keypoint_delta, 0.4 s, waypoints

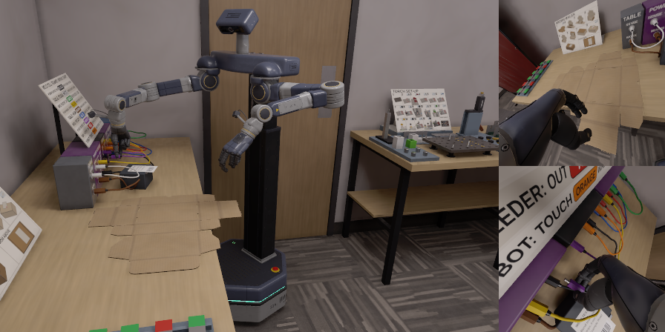R -579 543 1570, 7 91 -41, -17 42 89, 10, tips 15 34 124, 23 59 125, 7 59 126, -10 43 56, -22 42 51. L -67 495 1326, -15 98 14, 68 0 73, 28, tips 15 -26 124, 24 -68 125, 6 -69 125, -10 -40 66, -21 -39 60. Base. Camera 667, 1 35 94, 100 -2 0

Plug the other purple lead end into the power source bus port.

R485500498500503508503495489t500519493i499490496m499490496r500499501l501499501 L500500500504500504498500497t500500500i500500500m500501500r500500500l500500500 B500500500
